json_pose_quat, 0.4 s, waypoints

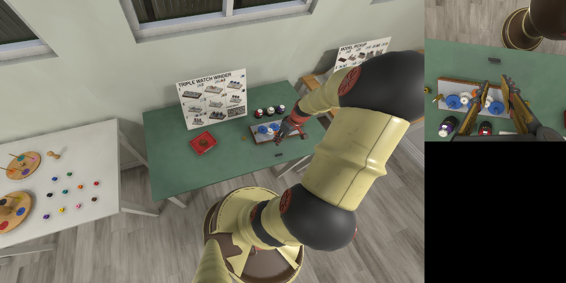R 427 -231 114, 1 0 -100, -35 94 0, 30. Base. Camera 40 183 887, 47 -4 -88, -9 -100 0
{"arm": {"position": [0.427, -0.231, 0.114], "rotation": [0.004, -0.179, 0.984, 0.000], "gripper": 0.030}, "base": [0.000, 0.000, 0.000]}

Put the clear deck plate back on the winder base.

{"arm": {"position": [0.393, -0.244, 0.111], "rotation": [0.003, -0.401, 0.916, -0.001]}}
